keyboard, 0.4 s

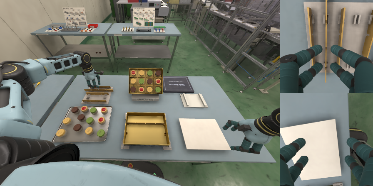R 425 454 114, 0 100 0, -17 0 -98, 70, tips 19 -43 131, 19 43 131, -19 43 131, -19 -43 131. L -328 497 495, 0 100 0, -2 0 -100, 13, tips 19 15 131, 19 -15 131, -19 -15 131, -19 15 131. Base. Head 15 50. Camera 1427, 0 77 64, 100 0 0

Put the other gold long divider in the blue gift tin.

R> x1 L> d1 f8
